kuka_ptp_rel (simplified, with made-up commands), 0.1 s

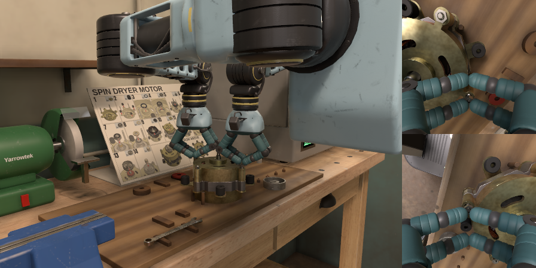R joints 95 38 -106 127 -95 77 -111, 339 -88 94, 0 0 -100, 94 34 0, 1, tips 19 -9 109, 19 9 109, -19 7 110, -19 -6 110. L joints 86 4 -95 76 -92 84 101, 466 -56 95, 0 0 -100, 88 48 0, 0, tips 19 6 109, 19 -7 109, -19 -8 110, -19 9 110. Torso joints 765. Base. Camera -135 573 318, 67 -72 -18, -74 -68 0

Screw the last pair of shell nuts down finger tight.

R: PTP_REL {A1 0.11, A2 0.23, A3 -0.24, A4 1.01, A5 -0.54, A6 -0.30, A7 11.11}
R: GRIP(0.0)
R: SET_thumb({thumb_x 0.0, thumb_y 1.5, thumb_z -0.5})
R: SET_index({index_x 0.0, index_y -1.9, index_z -0.3})
R: SET_middle({middle_x 0.0, middle_y -2.4, middle_z -0.7})
R: SET_ring({ring_x 0.0, ring_y 2.4, ring_z -0.7})
L: PTP_REL {A1 0.06, A2 -0.81, A3 -0.20, A4 -1.74, A5 0.17, A6 0.24, A7 -11.64}
